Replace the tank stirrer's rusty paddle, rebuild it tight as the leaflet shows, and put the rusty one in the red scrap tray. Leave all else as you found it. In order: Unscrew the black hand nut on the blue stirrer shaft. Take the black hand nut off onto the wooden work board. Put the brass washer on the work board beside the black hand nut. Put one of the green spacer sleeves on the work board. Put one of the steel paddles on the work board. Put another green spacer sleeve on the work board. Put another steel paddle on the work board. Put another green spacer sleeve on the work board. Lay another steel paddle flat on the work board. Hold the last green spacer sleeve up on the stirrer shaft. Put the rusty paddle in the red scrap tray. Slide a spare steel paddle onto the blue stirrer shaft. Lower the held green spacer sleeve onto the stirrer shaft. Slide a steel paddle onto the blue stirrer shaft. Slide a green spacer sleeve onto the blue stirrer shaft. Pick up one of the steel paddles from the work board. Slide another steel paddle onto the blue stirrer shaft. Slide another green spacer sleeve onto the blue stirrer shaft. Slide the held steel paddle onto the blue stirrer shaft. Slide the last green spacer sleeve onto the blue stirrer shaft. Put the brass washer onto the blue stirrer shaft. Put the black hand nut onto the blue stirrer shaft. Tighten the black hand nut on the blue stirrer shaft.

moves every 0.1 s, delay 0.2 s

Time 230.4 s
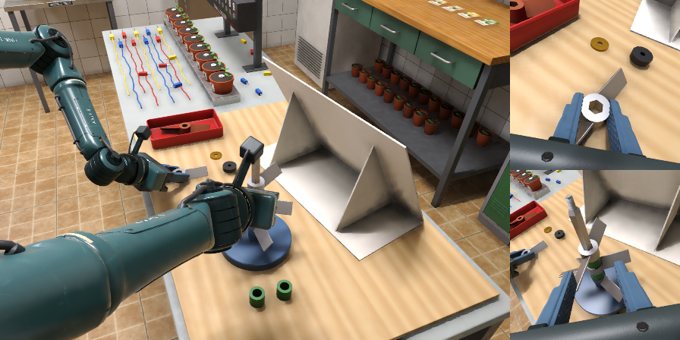C539 R501618369523555581596500473047e454548267 L455664437553558562575504434029e385590456

R500520483502516500495
R500523488501516499500e501518493
R499525490500516499500
R498525489500516499500
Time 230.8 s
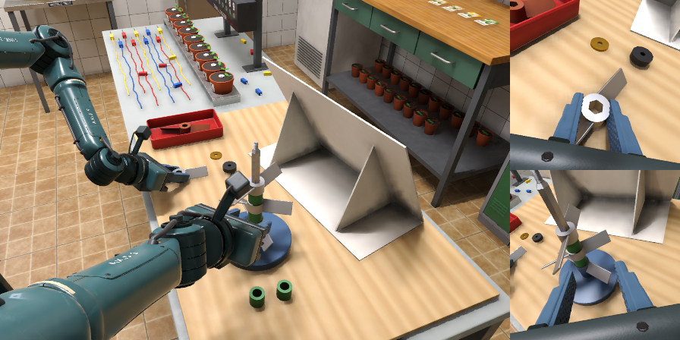C539 R501625361541552575587501451044e455553261 L455664437553558562575504434029e385590456

R498525490501516499500
R498525491501516499500
R498525490501517499500
R498525489501517499500
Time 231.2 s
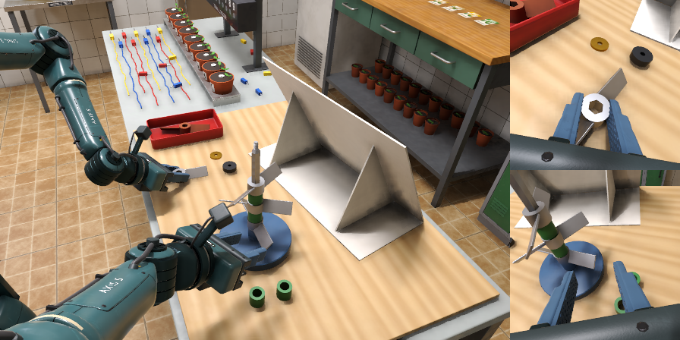C539 R500636356558551563574500432044e455563262 L456664437553558562575504434029e385590456

R498524488501516499500
R498524489501516499500
R498524490501516499500
R501524491500515499500
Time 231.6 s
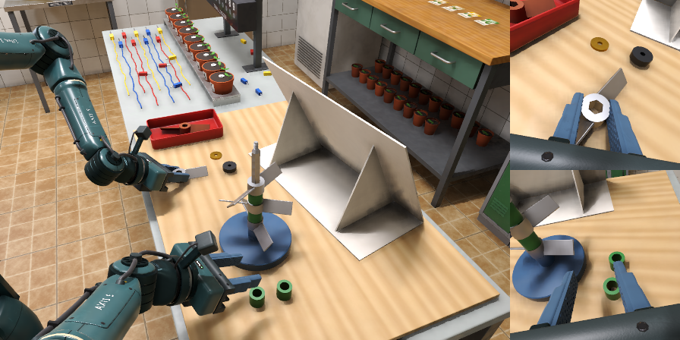C539 R499646350572549548555501417044e455574265 L456664437553558562575504434029e385590456

R509525497500510500500
R517526503500505500500
R516521505
R510513504
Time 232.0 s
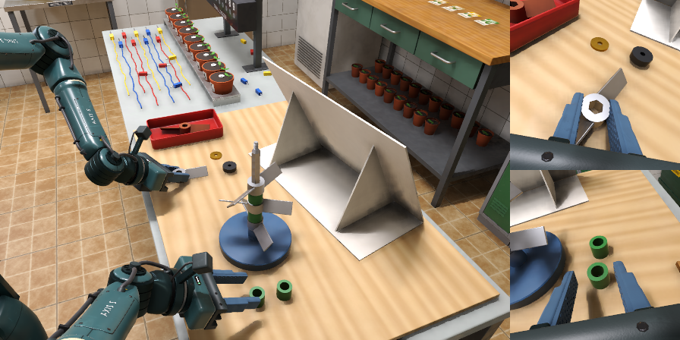C539 R503657348579549537542501409044e453584270 L455664437553558562575504434029e385590456

R505506502
hold
hold
hold
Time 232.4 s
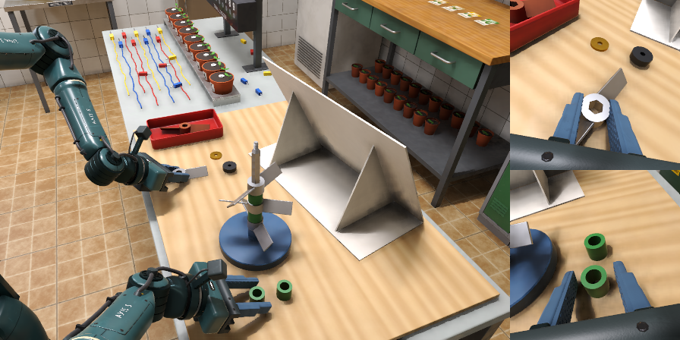C539 R505660349579549537542501409044e452587273 L455664437553558562575504434029e385590456

R500500500500500500494
R499500500
hold
hold
R500500500500500500496
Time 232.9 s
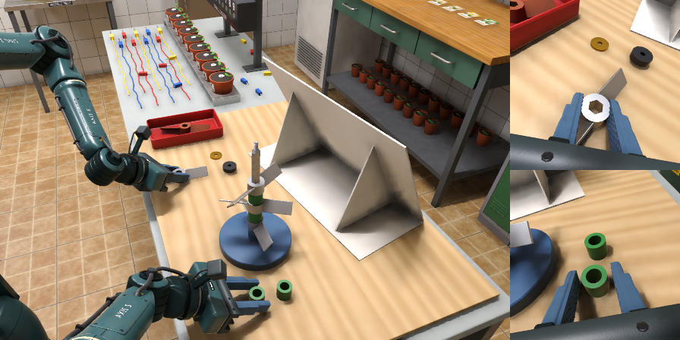C539 R505660349579549537542501409038e452586273 L455664437553558562575504434029e385590456

hold
R500500500500500500466
hold
hold
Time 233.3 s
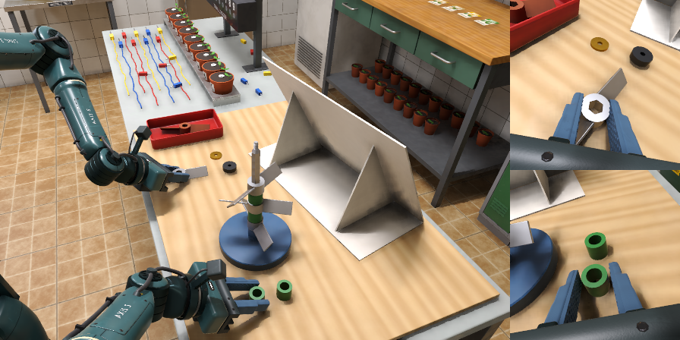C539 R505660349579549537542501409026e452587272 L455664437553558562575504434029e385590456

hold
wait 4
R500492500
R500481501e504484498
R499469501
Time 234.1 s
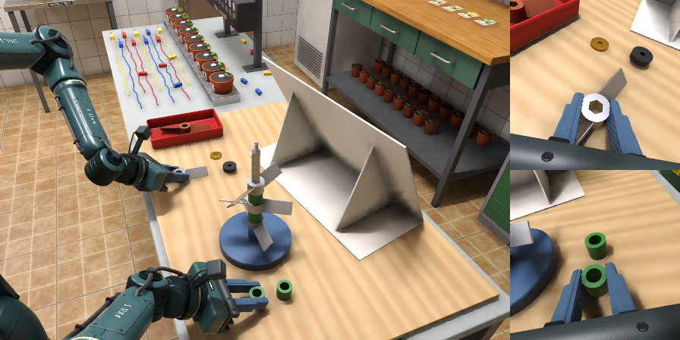C539 R505658349579549537542501409026e452586272 L456664437553558562575504434029e385590456

R498462502500499500500
R496459503500496500500
R495458504500494500500
R493459505500492500500
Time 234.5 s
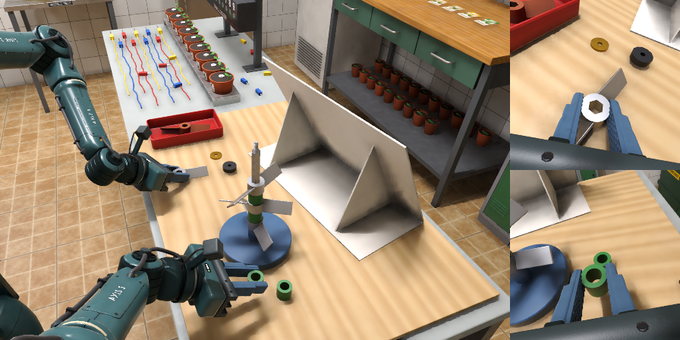C539 R504642350578549540545501411026e454575269 L456664437553558563575504434029e385590456

R492459508500491500500e502466490
R491460509500490500500
R490461509500490500500
R491461511500490500500
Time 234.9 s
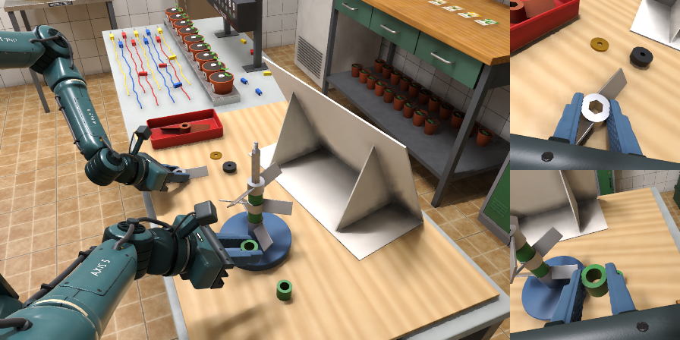C539 R501627353573549548555501416025e455561264 L456664437553558562575504434029e385590456

R493462515500490500500
R496463520500490500500
R499464523500490500500
R499464525500491500500
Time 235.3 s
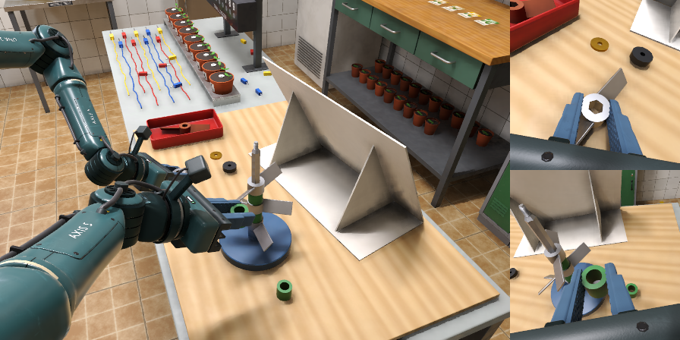C539 R498611360565549558566501425025e454548263 L456664437553558562575504434029e385590456

R499465526500492500500
R502466528501492500500e491470520
R505471530501492500500
R510483533500494500500
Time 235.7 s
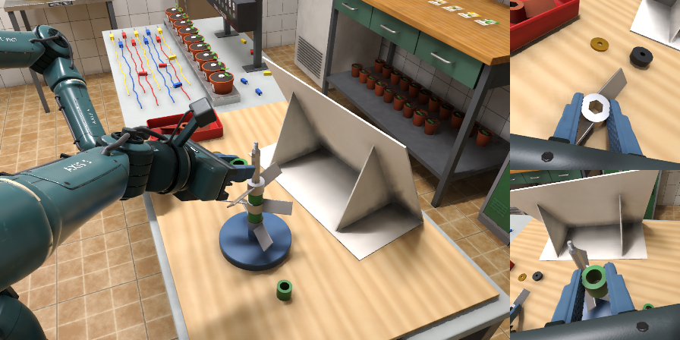C539 R498595373556548567576501435025e451536270 L456664437553558563575504434029e385590456

R513493533
R512501526
R508503517
R504505508
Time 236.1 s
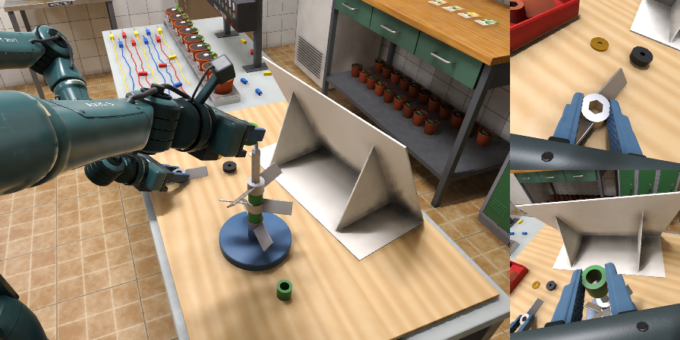C539 R503592384553549569579501438025e449532283 L456664437553558562575504434029e385590456

R502504502
R501505499
R501506499
R500507499
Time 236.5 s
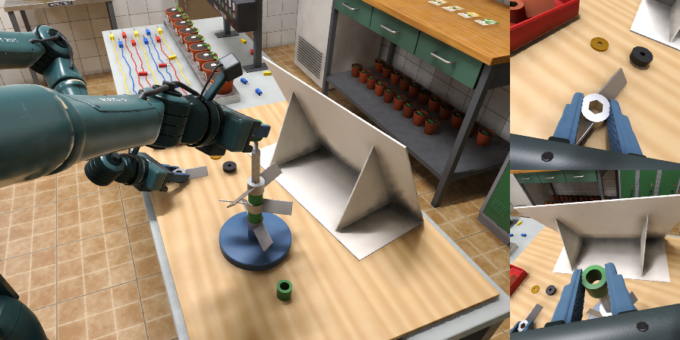C539 R504594386554549569579501438025e449534285 L456664437553558562575504434029e385590456

R500506500
R500507500
R501507501
R501506501
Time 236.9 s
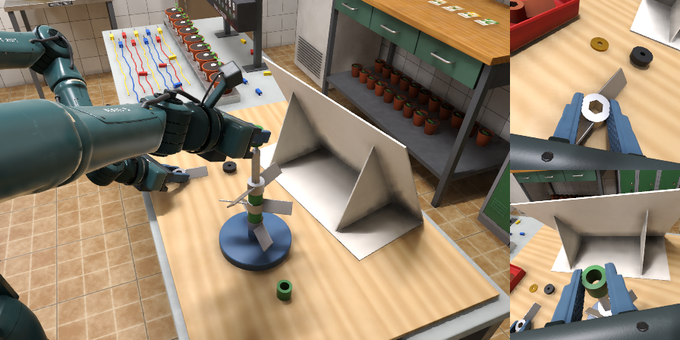C539 R504597386554549569579501438025e450536285 L456664437553558562575504434029e385590456

R500505501
R499504500
R499503500
hold
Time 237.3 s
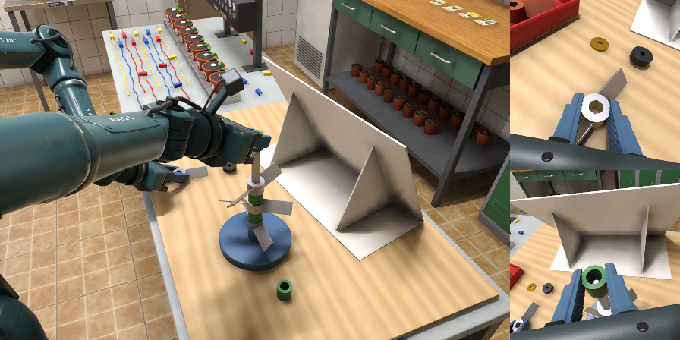C539 R504599386554549569579501438025e451539285 L456664437553558562575504434029e385590456

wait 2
R501500501
R502500501
R501502501
R500503500
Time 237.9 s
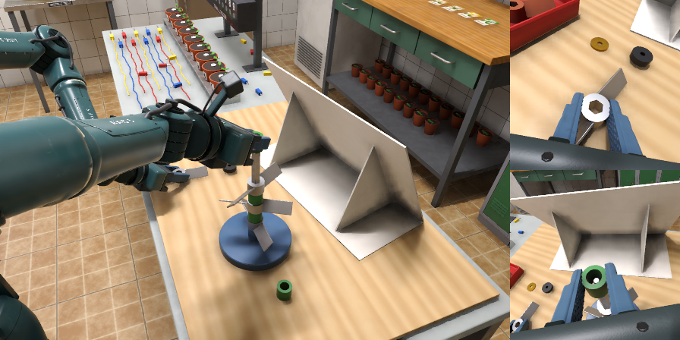C539 R504599387554549569579501438025e451539285 L456664437553558562575504434029e385590456

R500504500
R501505499
R501507499
R500507500
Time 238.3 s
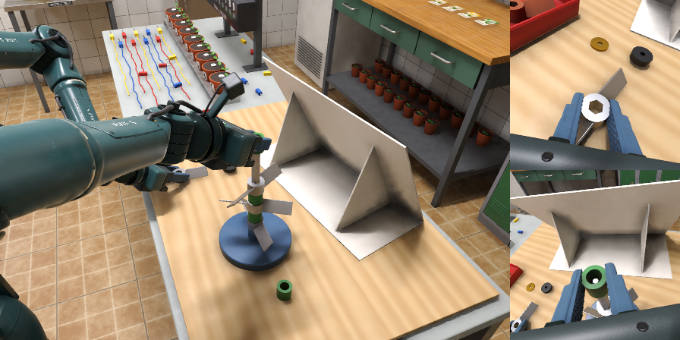C539 R504601387554549569579501438025e451540285 L456664437553558562575504434029e385590456

R501506499
R501505499
R501505499
hold
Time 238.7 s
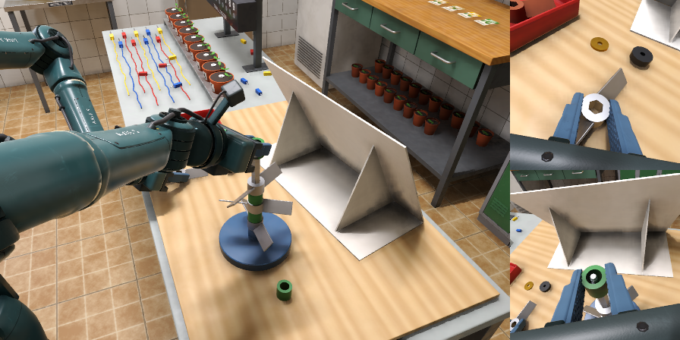C539 R504603387553549569579501438025e452543285 L456664437553558562575504433029e385590456

R500502499
hold
hold
R501500500
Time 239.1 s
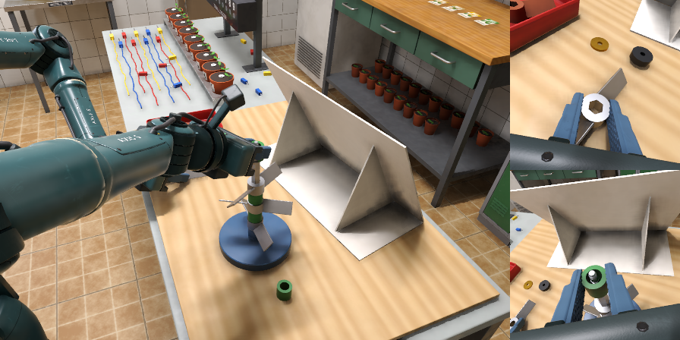C539 R504605387554548569579501438025e452544285 L456664437553558562575504433029e385590456

hold
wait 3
R501501499
R501503499
R501506499
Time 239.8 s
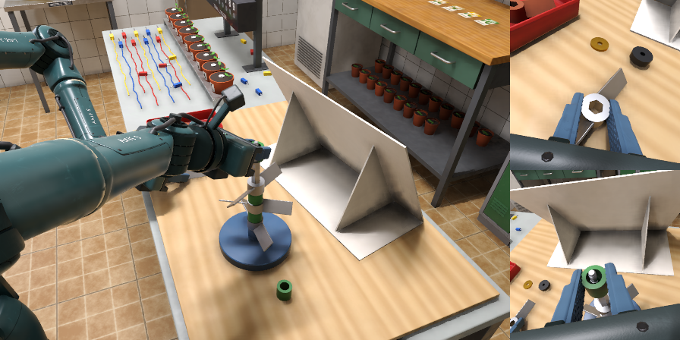C539 R504605387554549569579501438025e452544285 L456664437553558562575504433029e385590456

R501508500
R501510500
R500512500
R500514500
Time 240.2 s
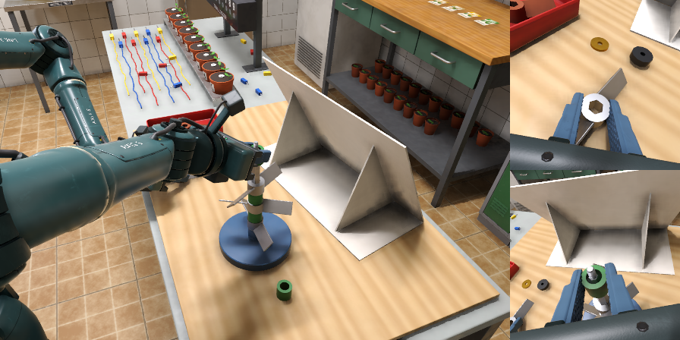C539 R504607387554549569579501438025e453546285 L455664437553558562575504433029e385590456

R500515499
R500515499
R500515499
R500513500
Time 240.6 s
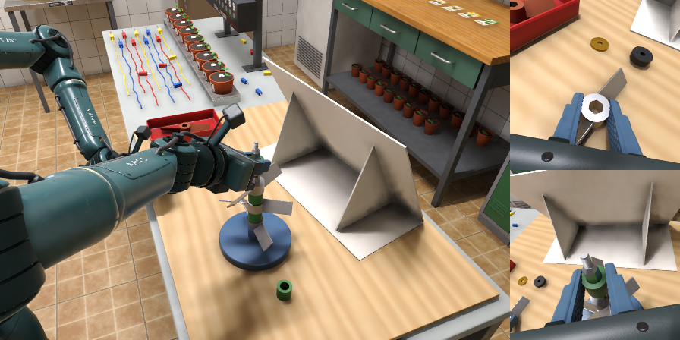C539 R504613387554549569579501438025e454552285 L455664437553558562575504434029e385590456

R500509500
R500505500
R500503500
R500502500
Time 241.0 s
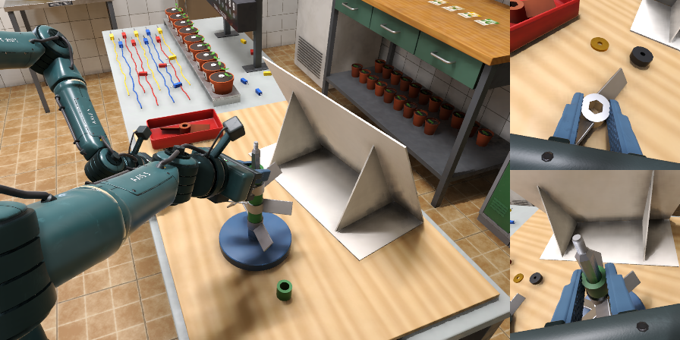C539 R504618387554549569579501438025e454555285 L455664437553558562575504434029e385590456

hold
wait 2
R500500500500500500519
hold
hold
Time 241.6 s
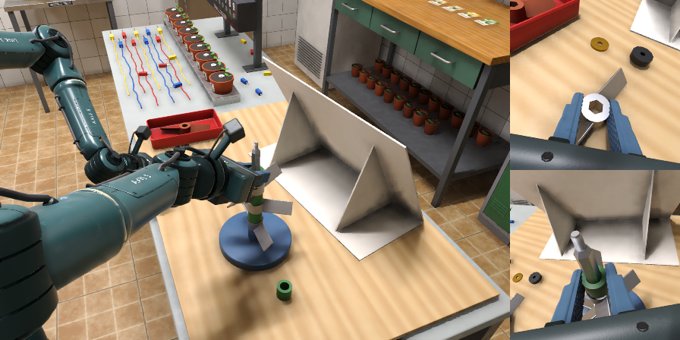C539 R504618387554549569579501438025e454556285 L455664437553558562575504434029e385590456

hold
hold
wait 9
R496496495
R491492489
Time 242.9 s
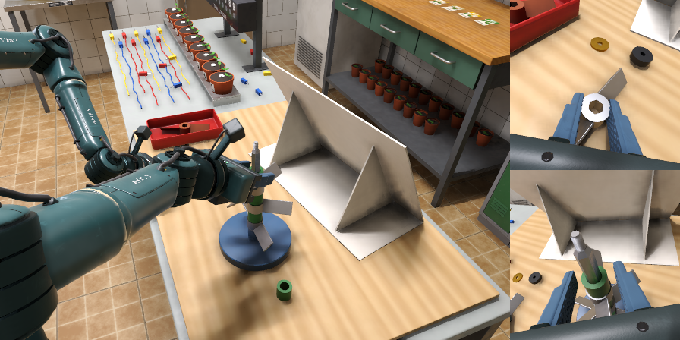C539 R504618387554549569579501438044e454556285 L455664437553558562575504434029e385590456

R486486481
R484484474
R489491467500503500500
R496501463500507500500
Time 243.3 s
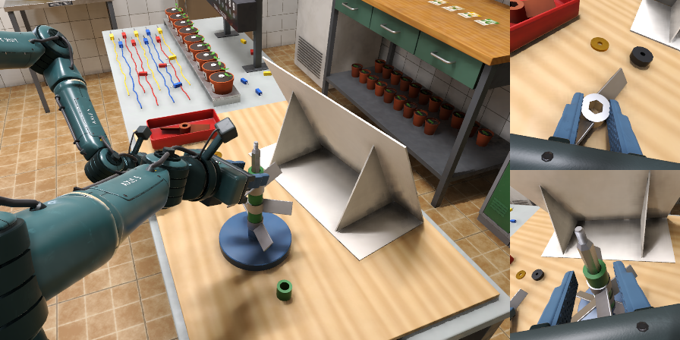C539 R500614381554548569579501438044e455551276 L455664437553558562575504434029e385590456

R501509462500509500500
R504514463500509500500
R507521468500509500500
R509526475500510500500
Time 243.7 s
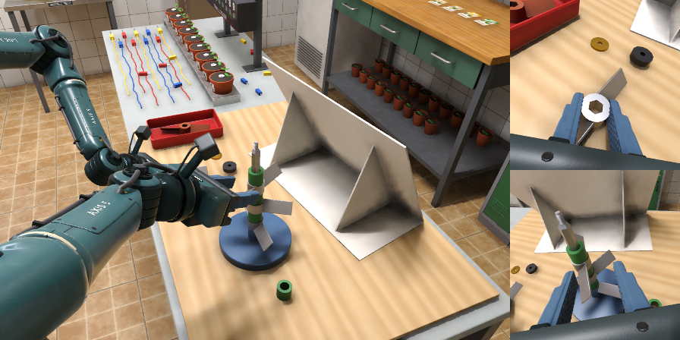C539 R498615363561548563571501430044e455553264 L456664437553558562575504434029e385590456

R511532484500510501500
R513536491500510500500
R514537494499509500500
R513537494499509500500
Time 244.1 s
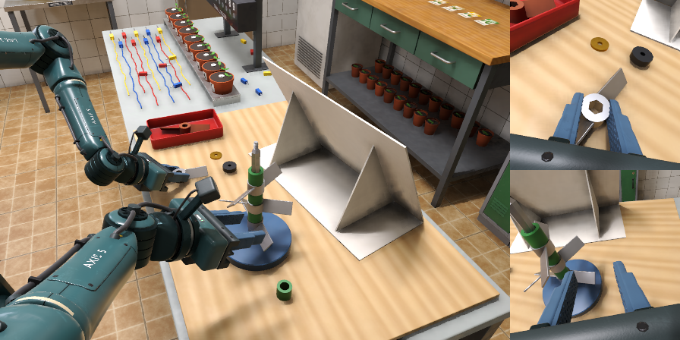C539 R502626355568549555562501421044e455564262 L455664437553558562575504434029e385590456

R512535492500509500500
R510535492500509500500
R512534492500509500500
R513534495500508500500
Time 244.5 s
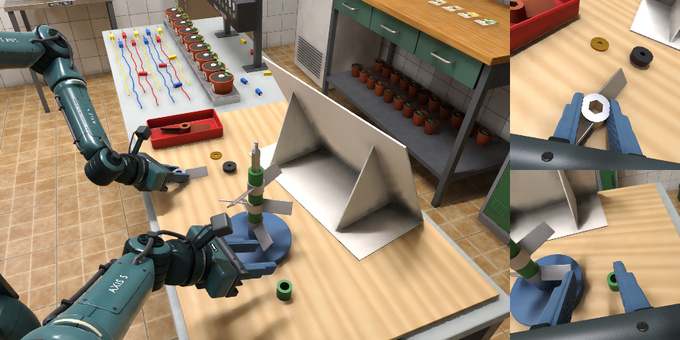C539 R507641352575549545551501414044e454576267 L455664437553558562575504434029e385590456

R517532500500506500500
R519528505500503500500
R516520506
R511512505
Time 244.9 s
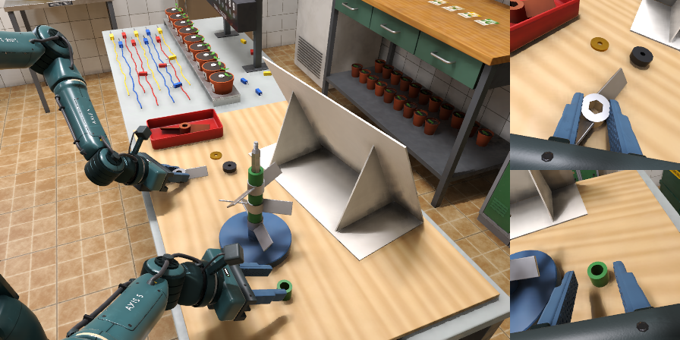C539 R514655351579549537542501409044e451587274 L455664437553558562575504434029e385590456

R505506503
hold
hold
hold
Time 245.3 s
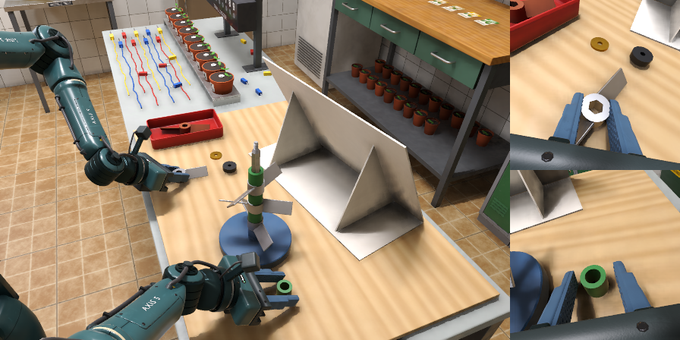C539 R517660353579549537542501409044e450589277 L455664437553558562575504434029e385590456

R501500499500500500494
R500500500
R500501500
hold
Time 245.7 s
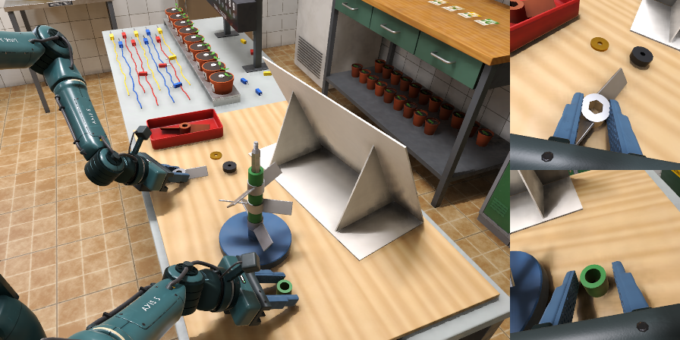C539 R518660352579549537542501409038e450589277 L455664437553558562575504434029e385590456

hold
hold
R500500500500500500496
hold
R500500500500500500465
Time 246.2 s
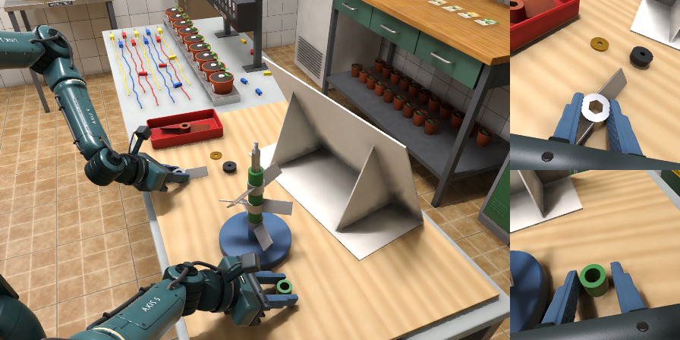C539 R517660352579549537542501409035e450589277 L455664437553558562575504434029e385590456

hold
hold
hold
hold
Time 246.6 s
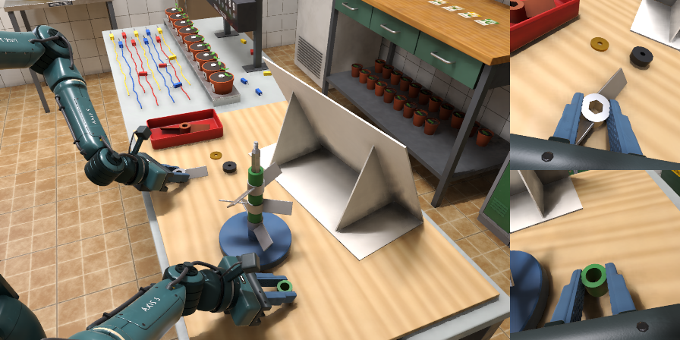C539 R517660352579549537542501409025e450589277 L455664437553558562575504434029e385590456

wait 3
L500493500
L500486500500501500500
L502477500500503499500
L504473498500506499500
L506476497500510499500
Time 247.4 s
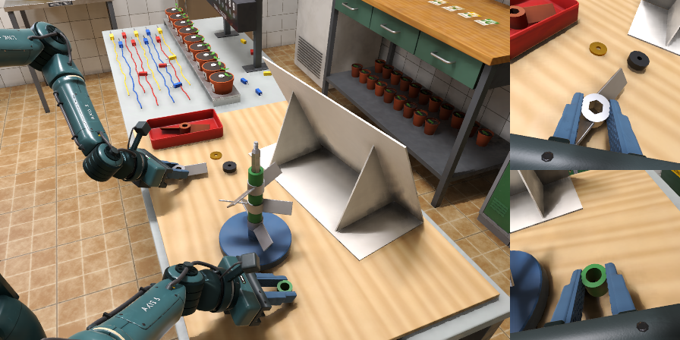C539 R517660352579549537542501409025e450589277 L456659436554558561573503432029e383587457

L507483495500513499500
L508488495500514499500
L507490494500513499500
L507491494500513499500
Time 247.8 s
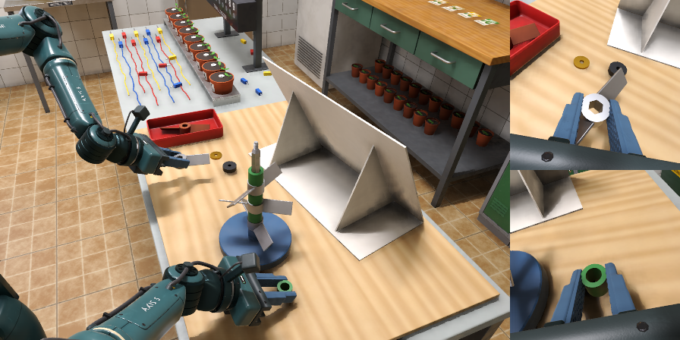C539 R518660352579549537542501409025e450589277 L458651435564557551561503421029e379580460

L506491494500513499500
L507491495501514499500
L507491495500513499500
L506491495500513499500
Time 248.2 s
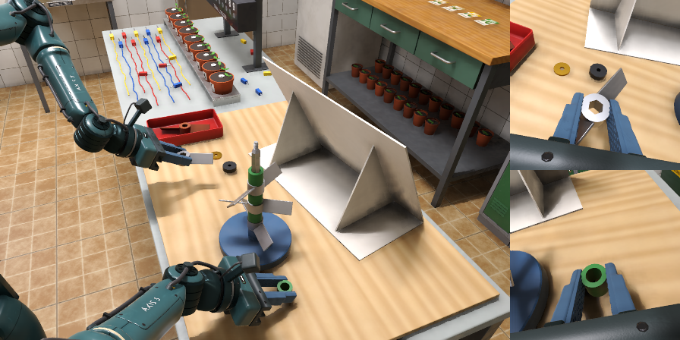C539 R518660352579549537542501409025e450589277 L462647431574556536542503409029e375574462

L505491494500513499500
L506490494500513499500
L507489495500514499500
L507490495500514499500
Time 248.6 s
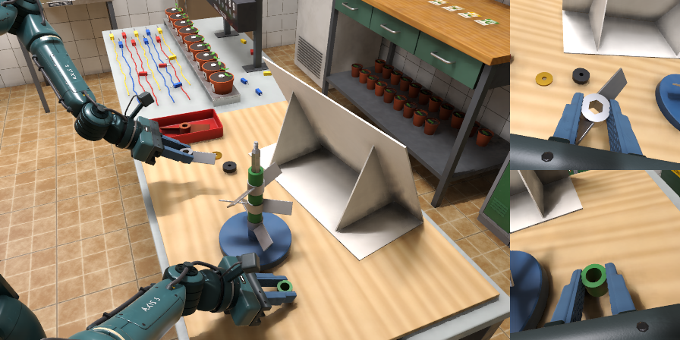C539 R518660352579549537542501409025e450589277 L463643429580555524527502404029e371569462

L506492494500513499500
L505492494500513499500
L505492495500513499500
L505491495500513499500
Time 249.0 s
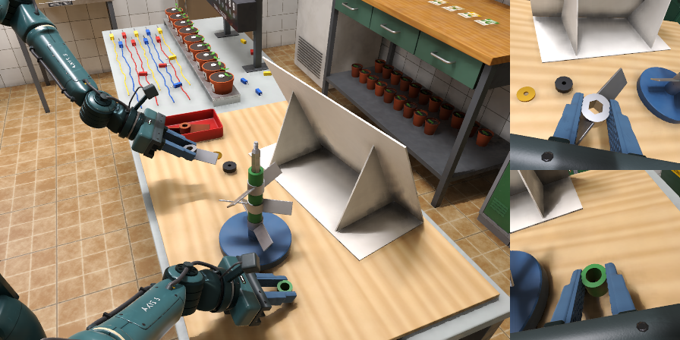C539 R518660352579549537542501409025e450589277 L466640426584554507508502400029e368564463

L505491494500513499500
L505491494500513499500
L505491495500513499500
L506491494500513499500
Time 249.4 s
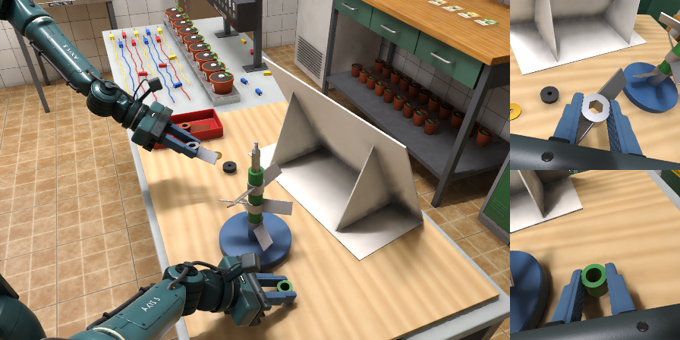C539 R517660352579549537542501409025e450589277 L468636424584553491488502401029e366562463

L506491494500513499500
L506491493500513499500
L505491495500513499500
L505492494500513499500
